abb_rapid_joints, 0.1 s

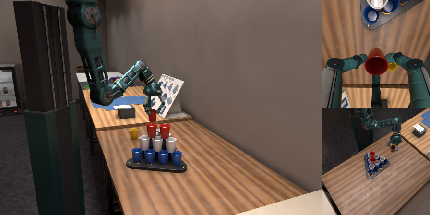R joints -64 5 116 -33 -96 -132, 286 286 977, 0 1 -100, -100 -9 0, 44, tips 0 -30 152, 26 15 152, -26 15 152. Torso joints 805. Base. Camera 621 -944 1352, -22 94 -27, 97 23 1
MoveAbsJ [-63.8,5.2,115.7,-33.1,-95.6,-132.2], vmax, fine, tool0;
g_MoveTo 43.6;
Set_thumb [0.0,-29.7,152.0];
Set_index [26.0,15.0,152.4];
Set_middle [-26.4,15.3,151.8];
Set_torso [805.3];
Set_base [0.0,0.0,0.0];

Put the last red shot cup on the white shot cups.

MoveAbsJ [-56.5,3.6,120.7,-34.4,-99.7,-133.0], vmax, fine, tool0;
g_MoveTo 29.1;
Set_thumb [0.0,-23.5,150.0];
Set_index [16.8,9.7,149.2];
Set_middle [-18.1,10.3,148.9];
Set_base [0.1,0.0,0.0];
